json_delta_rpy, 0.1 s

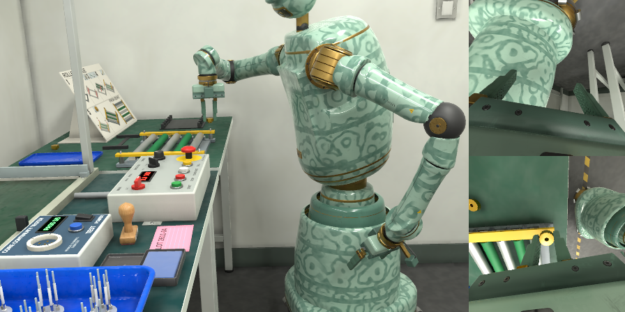R 433 -221 847, 0 0 -100, -100 3 0, 25. L 28 258 485, 23 -59 -77, 93 37 -1, 110. Base. Camera 546 1545 1165, -11 -96 -25, -99 12 -4

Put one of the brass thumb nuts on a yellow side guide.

{"right": {"position": {"x": 0.2, "y": 0.2, "z": -0.5}, "grip": 0.15}}
